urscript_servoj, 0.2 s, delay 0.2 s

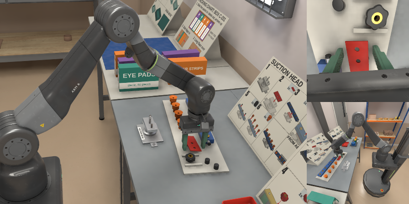R joints -14 53 72 0 54 -75, 638 76 20, 0 0 -100, -100 1 0, 59. Torso joints 476. Base. Camera 226 -861 809, 22 83 -52, 97 -24 4
servoj([-0.2420, 0.9284, 1.2623, 0.0012, 0.9493, -1.3149])
rq_move(117)
set_torso([0.476])
set_base([0.000, 0.000, 0.0000])

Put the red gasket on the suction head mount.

servoj([-0.2431, 0.9286, 1.2674, -0.0001, 0.9399, -1.3127])
rq_move(179)
set_base([0.000, 0.000, -0.0001])
